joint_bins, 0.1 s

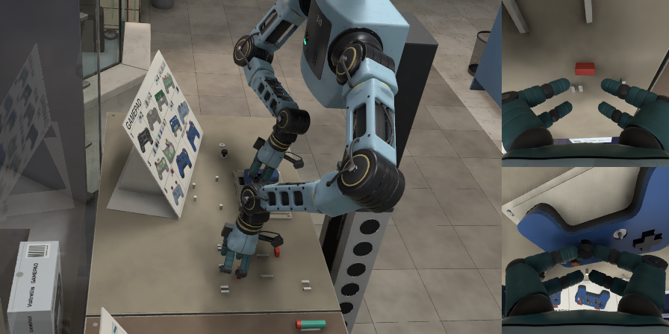R joints 31 19 -106 114 8 -99 34, 201 -28 38, 32 -12 -94, 33 94 -1, 15, tips 19 -15 109, 19 16 109, -19 12 107, -19 -10 107. L joints 24 76 -79 119 32 -47 -33, 307 303 26, 21 -3 -98, 13 99 0, 36, tips 19 26 110, 19 -26 110, -19 -26 110, -19 26 110. Torso joints 892. Base. Camera 520 1326 1069, -18 -79 -58, -98 13 12

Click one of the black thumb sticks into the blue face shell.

128 127 128 127 128 128 128 0 128 128 128 128 127 128 128 128 128 128 128 128 128 128 128 128 128 128 128 81 128 128 128 128 128 128 128 128 128 128 128 128 128 128 128 128
